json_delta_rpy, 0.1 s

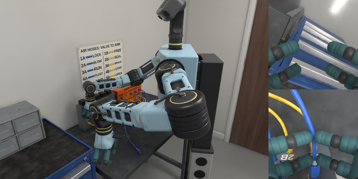R 544 -94 919, 0 0 -100, 49 87 0, 1, tips 19 -8 109, 19 9 109, -19 11 109, -19 -8 108. L 294 372 1030, 0 -1 -100, -1 100 -1, 33, tips 19 25 110, 19 -25 110, -19 -25 110, -19 25 109. Base. Camera 84 919 1549, 17 -91 -37, -99 -17 -2

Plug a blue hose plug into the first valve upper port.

{"right": {"position": {"x": 3.3, "y": -0.7, "z": 0.2}, "grip": 0.00}}
